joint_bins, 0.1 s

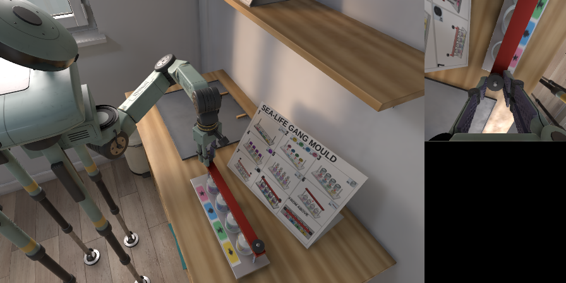R joints -35 106 65 121 63 102 -24, 536 -183 145, 0 0 -100, -93 -36 0, 31. Torso joints 617. Base. Camera 308 -755 853, 27 64 -72, 92 -40 -1

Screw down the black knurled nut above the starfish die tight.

127 129 128 128 127 127 169 45 128 128 128 128
